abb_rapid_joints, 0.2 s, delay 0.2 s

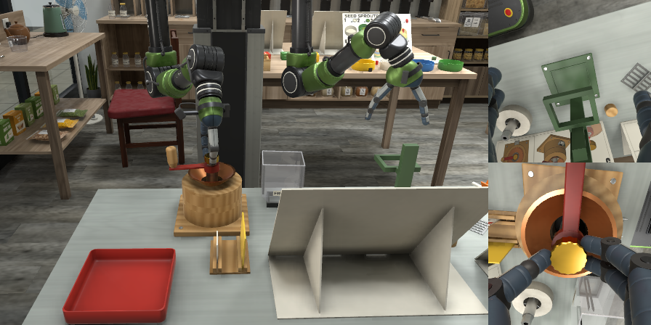R joints -26 -3 120 -12 -79 -164, 458 -57 921, 0 0 -100, -99 -15 0, 28, tips 0 -25 145, 12 19 146, -12 20 147. L joints 32 -3 133 -23 -96 -152, 365 448 990, 0 0 -100, 36 93 0, 126, tips 0 75 145, 12 -74 147, -12 -74 147. Torso joints 656. Base. Camera 1419 -37 1356, -90 6 -43, 6 100 1
T_ROB_R: MoveAbsJ [-26.5,-2.7,120.0,-11.5,-78.6,-164.1], vmax, fine, tool0;
T_ROB_R: g_MoveTo 27.6;
T_ROB_R: Set_thumb [0.0,-25.2,144.7];
T_ROB_R: Set_index [11.5,19.3,146.2];
T_ROB_R: Set_middle [-11.5,19.6,146.7];
T_ROB_L: MoveAbsJ [31.7,-3.0,133.2,-23.2,-95.9,-152.2], vmax, fine, tool0;
T_ROB_L: g_MoveTo 126.1;
T_ROB_L: Set_thumb [0.0,75.2,145.4];
T_ROB_L: Set_index [11.5,-74.1,146.5];
T_ROB_L: Set_middle [-11.5,-74.1,146.5];
Set_torso [656.3];
Set_base [0.0,0.0,0.0];

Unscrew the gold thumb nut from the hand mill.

T_ROB_R: MoveAbsJ [-26.5,-2.6,119.7,-11.6,-78.4,-164.0], vmax, fine, tool0;
T_ROB_R: g_MoveTo 32.5;
T_ROB_R: Set_thumb [0.0,-28.3,144.7];
T_ROB_R: Set_index [11.5,22.7,146.3];
T_ROB_R: Set_middle [-11.5,22.9,146.8];
